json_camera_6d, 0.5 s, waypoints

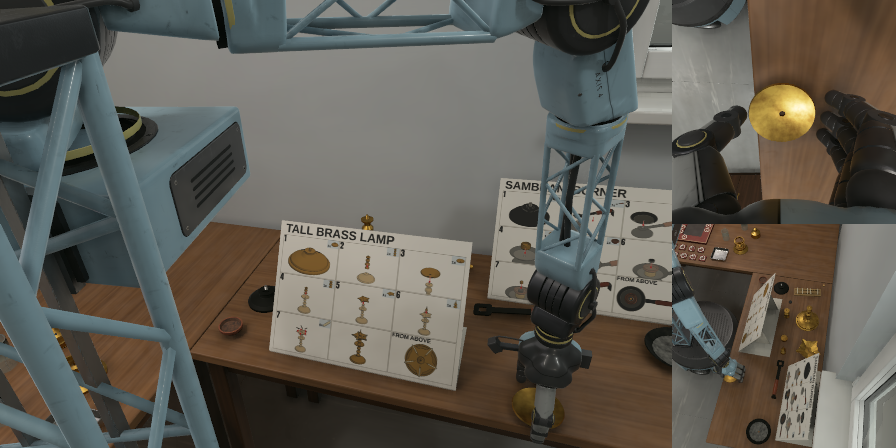R 382 338 919, 8 84 54, 32 -53 78, 102, tips 0 -63 176, 30 62 178, 0 62 178, -30 62 178. Camera 805, -7 -86 -50
{"arm": {"position": [0.382, 0.338, 0.919], "rotation": [-0.943, -0.107, 0.315, 0.322, -0.535, 0.781], "gripper": 0.102, "thumb": [0.000, -0.063, 0.176], "index": [0.030, 0.062, 0.178], "middle": [0.000, 0.062, 0.178], "ring": [-0.030, 0.062, 0.178]}}

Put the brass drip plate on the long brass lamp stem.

{"arm": {"position": [0.383, 0.342, 0.922], "rotation": [-0.943, -0.107, 0.315, 0.322, -0.535, 0.781], "gripper": 0.102, "thumb": [0.000, -0.064, 0.176], "index": [0.030, 0.062, 0.178], "middle": [0.000, 0.062, 0.178], "ring": [-0.030, 0.062, 0.178]}}
